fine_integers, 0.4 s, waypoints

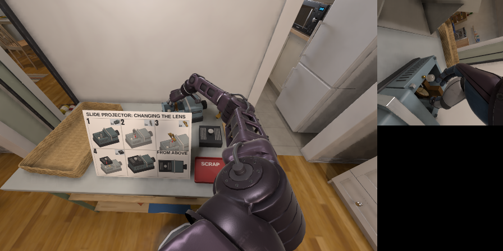R 569 -466 121, 38 -24 -89, 54 84 0, 34, tips 13 16 104, 20 62 105, 5 62 105, -8 34 55, -18 33 50. Base. Head -48 47. Camera 104 -62 611, 45 -50 -74, -74 -67 0
56859,-46630,12149,7562,25756,-1810,3379,1269,1562,10443,2004,6185,10516,533,6218,10532,-804,3363,5538,-1763,3317,4981,0,0,0,-8346,8281

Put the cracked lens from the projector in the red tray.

56864,-46588,12158,7702,25694,-1856,2046,1276,2193,10445,2003,5377,10517,531,5407,10532,-805,3364,5539,-1746,3319,4993,-11,6,2,-8346,8280
